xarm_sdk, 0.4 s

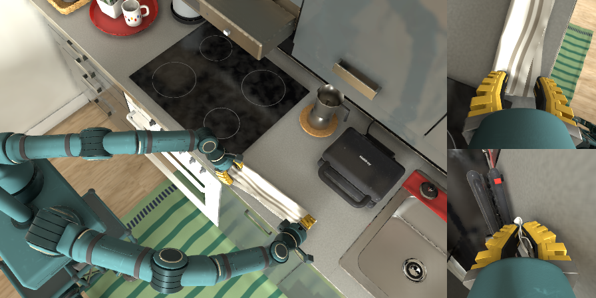R 668 -677 935, 92 -3 -38, -38 1 -92, 0. L 622 -371 921, 20 -51 -83, -97 -23 -9, 45. Camera 170 -710 2226, 34 30 -89, 71 -71 3
right.set_servo_cartesian([668.4, -677.0, 935.2, -112.5, -0.5, -92.0])
right.set_gripper_position(5)
left.set_servo_cartesian([621.9, -370.7, 921.2, -173.6, -32.9, -80.4])
left.set_gripper_position(434)

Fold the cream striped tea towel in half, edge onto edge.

left.set_servo_cartesian([621.9, -370.8, 921.0, -173.6, -32.9, -80.4])
left.set_gripper_position(421)
